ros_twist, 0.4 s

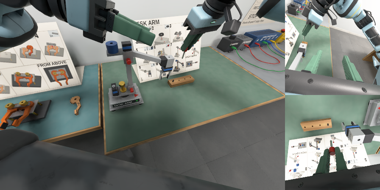R 621 -82 225, 27 21 -94, -58 81 2, 15. L 440 51 321, 21 -89 -39, -94 -30 16, 53. Base. Head 11 52. Camera 218 14 400, 61 12 -79, 19 -98 0

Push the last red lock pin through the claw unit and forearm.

right_twist: {linear: {x: -0.089, y: 0.124, z: 0.078}, angular: {x: 0.02, y: -0.01, z: -0.28}}
right_gripper: {position: 0.000}
left_twist: {linear: {x: 0.000, y: 0.000, z: 0.000}, angular: {x: 0.00, y: 0.00, z: 0.00}}
left_gripper: {position: 0.053}
cmd_vel: {linear: {x: 0.000, y: 0.000}, angular: {z: 0.000}}
head: {pan: 0.00, tilt: 0.00}
